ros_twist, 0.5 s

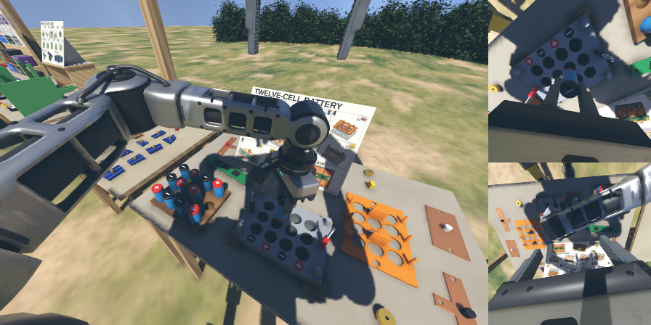R 403 5 435, 0 0 -100, 16 99 0, 110. L 374 -28 127, 0 1 -100, 89 45 0, 32. Base. Head 12 41. Camera 123 17 459, 74 16 -65, 21 -98 0

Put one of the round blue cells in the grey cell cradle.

right_twist: {linear: {x: 0.000, y: 0.000, z: 0.000}, angular: {x: 0.00, y: 0.00, z: 0.00}}
right_gripper: {position: 0.110}
left_twist: {linear: {x: 0.042, y: -0.086, z: -0.050}, angular: {x: 0.00, y: 0.00, z: 0.00}}
left_gripper: {position: 0.021}
cmd_vel: {linear: {x: 0.000, y: 0.000}, angular: {z: 0.000}}
head: {pan: 0.00, tilt: 0.00}
